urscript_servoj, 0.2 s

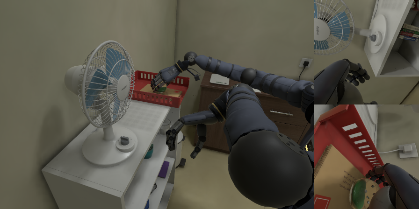R joints 75 52 -58 65 92 -55 -72, 726 -393 366, 55 -21 -81, 43 90 5, 87, tips 15 -5 125, 22 97 126, 4 97 126, -12 97 122, -27 94 107. L joints 119 21 -102 117 68 -108 71, 490 118 440, 12 61 -78, -99 9 -9, 48, tips 14 -15 124, 21 -78 125, 4 -79 125, -12 -79 122, -27 -81 109. Torso joints 731. Camera 426 536 855, 28 -80 -53, -94 -33 0
servoj([1.3103, 0.9056, -1.0083, 1.1270, 1.6070, -0.9603, -1.2629]) # right
rq_move(25) # right
set_thumb([0.015, -0.005, 0.125]) # right
set_index([0.022, 0.097, 0.126]) # right
set_middle([0.004, 0.097, 0.126]) # right
set_ring([-0.012, 0.097, 0.122]) # right
set_little([-0.027, 0.094, 0.107]) # right
servoj([2.0791, 0.3680, -1.7788, 2.0478, 1.1789, -1.8818, 1.2465]) # left
rq_move(127) # left
set_thumb([0.014, -0.015, 0.124]) # left
set_index([0.021, -0.078, 0.125]) # left
set_middle([0.004, -0.079, 0.125]) # left
set_ring([-0.012, -0.079, 0.122]) # left
set_little([-0.027, -0.081, 0.109]) # left
set_torso([0.731])

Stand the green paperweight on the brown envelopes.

servoj([1.3101, 0.9139, -1.0082, 1.1421, 1.6052, -0.9627, -1.2528]) # right
rq_move(26) # right
set_thumb([0.015, -0.004, 0.125]) # right
set_index([0.021, 0.097, 0.126]) # right
set_middle([0.004, 0.098, 0.126]) # right
set_ring([-0.012, 0.099, 0.122]) # right
set_little([-0.028, 0.098, 0.106]) # right
rq_move(128) # left
set_thumb([0.015, -0.015, 0.124]) # left
